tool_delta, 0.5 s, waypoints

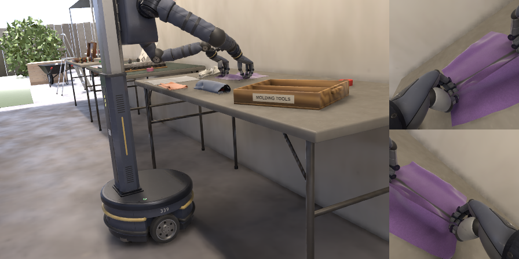R 274 268 2211, 0 100 7, 85 -4 52, 1, tips 16 43 122, 21 58 125, 4 58 125, -12 55 122, -28 57 110. L 168 269 2383, 6 100 -2, -85 4 -52, 0, tips 16 -43 121, 20 -58 124, 4 -57 124, -12 -55 122, -27 -57 109. Base. Camera 1086, -2 25 97, 100 8 0

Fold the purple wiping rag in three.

R501499441494501500499t501510496i499491497m500496499r500498500l500498500 L502501442505502499500t501492497i500507498m500503500r500501500l500501500 B500500500
